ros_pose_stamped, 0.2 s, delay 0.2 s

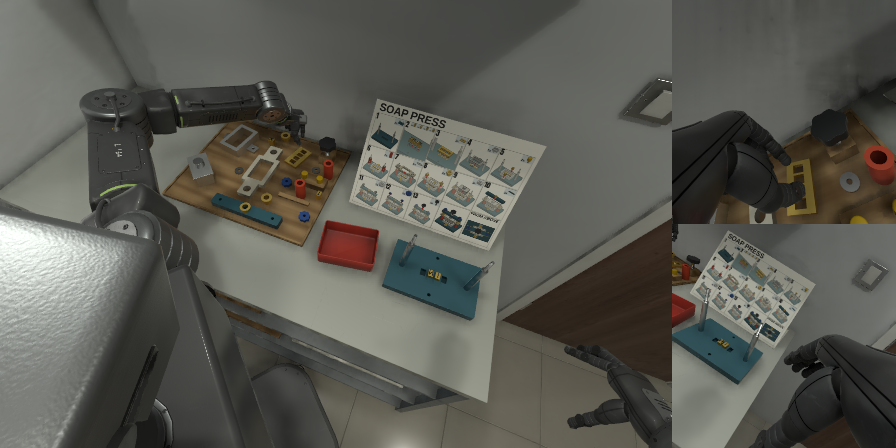R 542 -187 251, -10 26 -96, 72 68 12, 81, tips 13 -10 103, 18 89 104, 3 90 105, -11 90 102, -24 88 86. L 449 599 137, 10 -11 -99, -68 -74 2, 11, tips 13 -23 104, 13 -56 105, 5 -37 62, -8 -33 56, -18 -33 50. Base. Camera 187 -57 753, 29 47 -83, 88 -47 4
right_pose: {position: {x: 0.5424, y: -0.1872, z: 0.2505}, orientation: {x: -0.383, y: -0.913, z: -0.104, w: 0.096}}
right_gripper: {position: 0.0806}
right_thumb: {thumb_x: 0.0126, thumb_y: -0.0103, thumb_z: 0.1033}
right_index: {index_x: 0.0177, index_y: 0.0890, index_z: 0.1043}
right_middle: {middle_x: 0.0033, middle_y: 0.0895, middle_z: 0.1053}
right_ring: {ring_x: -0.0105, ring_y: 0.0899, ring_z: 0.1022}
right_little: {little_x: -0.0236, little_y: 0.0879, little_z: 0.0857}
left_pose: {position: {x: 0.4487, y: 0.5989, z: 0.1371}, orientation: {x: 0.930, y: -0.361, z: 0.067, w: 0.035}}
left_gripper: {position: 0.0111}
left_thumb: {thumb_x: 0.0130, thumb_y: -0.0227, thumb_z: 0.1042}
left_index: {index_x: 0.0126, index_y: -0.0560, index_z: 0.1054}
left_middle: {middle_x: 0.0054, middle_y: -0.0367, middle_z: 0.0623}
left_ring: {ring_x: -0.0081, ring_y: -0.0334, ring_z: 0.0555}
left_little: {little_x: -0.0182, little_y: -0.0331, little_z: 0.0503}
base: {forward: 0.0000, left: 0.0000, turn_left: 0.000}

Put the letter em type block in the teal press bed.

right_pose: {position: {x: 0.5422, y: -0.1871, z: 0.2506}, orientation: {x: -0.383, y: -0.913, z: -0.104, w: 0.097}}
right_thumb: {thumb_x: 0.0125, thumb_y: -0.0103, thumb_z: 0.1033}
left_pose: {position: {x: 0.4102, y: 0.7059, z: 0.1036}, orientation: {x: 0.922, y: -0.387, z: 0.021, w: 0.014}}
left_gripper: {position: 0.0112}
left_thumb: {thumb_x: 0.0131, thumb_y: -0.0226, thumb_z: 0.1043}
left_index: {index_x: 0.0127, index_y: -0.0562, index_z: 0.1054}
left_middle: {middle_x: 0.0053, middle_y: -0.0369, middle_z: 0.0621}
left_ring: {ring_x: -0.0082, ring_y: -0.0334, ring_z: 0.0556}
left_little: {little_x: -0.0181, little_y: -0.0331, little_z: 0.0504}
base: {forward: 0.0000, left: 0.0001, turn_left: 0.000}
